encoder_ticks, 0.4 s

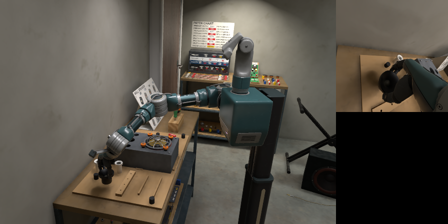R joints 83 3 -100 61 56 -96 120, 647 15 100, 0 0 -100, 53 -85 0, 64, tips 15 6 124, 24 85 125, 6 85 125, -10 41 57, -22 41 52. Torso joints 761. Base. Camera 469 1100 836, -9 -92 -37, -100 8 2
2992,2079,910,2745,2687,959,3408,64,15,6,124,24,85,125,6,85,125,-10,41,57,-22,41,52,761,0,0,2048

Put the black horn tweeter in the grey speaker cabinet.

3077,2185,939,2898,2735,888,3406,49,16,30,122,23,73,125,6,76,124,-11,42,56,-21,41,52,759,0,0,2048
